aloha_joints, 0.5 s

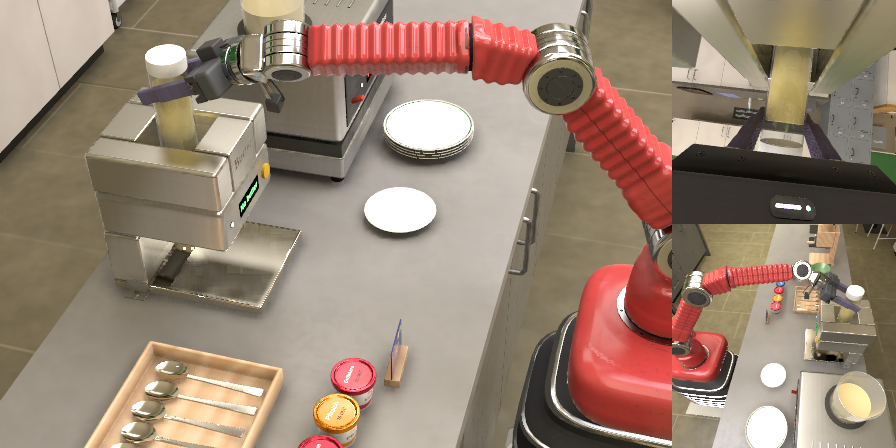R joints -14 31 60 -39 32 44, 888 127 380, 90 -11 -42, 13 99 1, 65. Camera 123 1417 1288, 26 -72 -64, -95 -30 -5
[-0.248, 0.539, 1.044, -0.678, 0.553, 0.770, 0.51]

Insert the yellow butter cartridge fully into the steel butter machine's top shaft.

[-0.249, 0.532, 1.169, -0.809, 0.473, 0.923, 0.43]
